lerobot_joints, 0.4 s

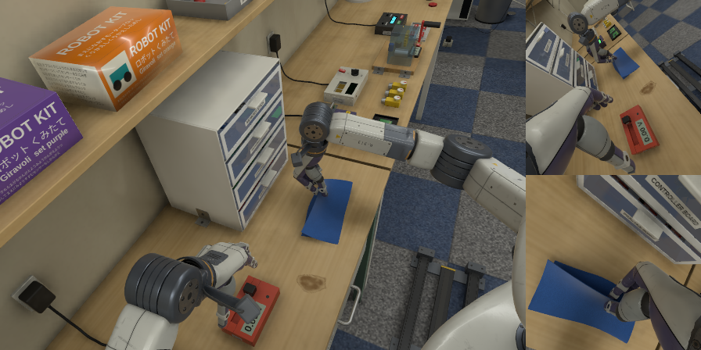R joints 80 10 -69 64 -109 99 -165, 596 -39 844, -45 -31 -84, 68 48 -55, 0, tips 15 39 125, 16 54 126, 6 44 68, -10 41 61, -21 40 55. L joints -20 90 49 133 111 -74 0, 364 273 993, 0 0 -100, -68 74 0, 96, tips 15 12 123, 21 -106 124, 4 -106 125, -13 -107 122, -28 -104 102. Torso joints 556. Base. Camera 42 299 1585, 67 -22 -71, -42 -90 -11
{"right_j1.pos": 79.6, "right_j2.pos": 10.4, "right_j3.pos": -68.9, "right_j4.pos": 64.0, "right_j5.pos": -108.8, "right_j6.pos": 98.7, "right_j7.pos": -165.4, "right_grip.pos": 0, "right_thumb_x.pos": 15.1, "right_thumb_y.pos": 38.7, "right_thumb_z.pos": 125.3, "right_index_x.pos": 16.2, "right_index_y.pos": 53.9, "right_index_z.pos": 126.3, "right_middle_x.pos": 6.2, "right_middle_y.pos": 43.7, "right_middle_z.pos": 68.1, "right_ring_x.pos": -9.6, "right_ring_y.pos": 40.9, "right_ring_z.pos": 61.2, "right_little_x.pos": -21.5, "right_little_y.pos": 40.3, "right_little_z.pos": 55.3, "left_j1.pos": -20.1, "left_j2.pos": 90.3, "left_j3.pos": 49.4, "left_j4.pos": 133.1, "left_j5.pos": 111.2, "left_j6.pos": -73.8, "left_j7.pos": -0.2, "left_grip.pos": 100, "left_thumb_x.pos": 15.0, "left_thumb_y.pos": 12.0, "left_thumb_z.pos": 123.1, "left_index_x.pos": 21.1, "left_index_y.pos": -105.7, "left_index_z.pos": 124.2, "left_middle_x.pos": 4.0, "left_middle_y.pos": -106.2, "left_middle_z.pos": 125.3, "left_ring_x.pos": -12.5, "left_ring_y.pos": -106.9, "left_ring_z.pos": 121.5, "left_little_x.pos": -28.1, "left_little_y.pos": -104.4, "left_little_z.pos": 102.2, "t1.pos": 556.4, "forward.pos": 0.0, "left.pos": 0.0, "turn_left.pos": 0.0}

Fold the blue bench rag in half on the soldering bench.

{"right_j1.pos": 82.7, "right_j2.pos": 5.9, "right_j3.pos": -75.7, "right_j4.pos": 53.6, "right_j5.pos": -103.8, "right_j6.pos": 97.2, "right_j7.pos": -168.9, "right_grip.pos": 0, "right_thumb_x.pos": 15.1, "right_thumb_y.pos": 45.8, "right_thumb_z.pos": 123.1, "right_index_x.pos": 17.1, "right_index_y.pos": 46.2, "right_index_z.pos": 124.3, "right_middle_x.pos": 6.1, "right_middle_y.pos": 43.6, "right_middle_z.pos": 68.8, "right_ring_x.pos": -9.7, "right_ring_y.pos": 41.0, "right_ring_z.pos": 61.0, "right_little_x.pos": -21.1, "right_little_y.pos": 40.0, "right_little_z.pos": 55.6, "left_j1.pos": -20.0, "left_j2.pos": 90.4, "left_j3.pos": 49.5, "left_j4.pos": 133.0, "left_j5.pos": 111.5, "left_j6.pos": -73.8, "left_j7.pos": -0.1, "left_grip.pos": 100, "left_thumb_x.pos": 15.0, "left_thumb_y.pos": 12.0, "left_thumb_z.pos": 123.1, "left_index_x.pos": 21.1, "left_index_y.pos": -105.7, "left_index_z.pos": 124.2, "left_middle_x.pos": 4.0, "left_middle_y.pos": -106.2, "left_middle_z.pos": 125.3, "left_ring_x.pos": -12.6, "left_ring_y.pos": -106.9, "left_ring_z.pos": 121.5, "left_little_x.pos": -28.2, "left_little_y.pos": -104.4, "left_little_z.pos": 102.2, "t1.pos": 555.1, "forward.pos": 0.1, "left.pos": -0.1, "turn_left.pos": 0.0}
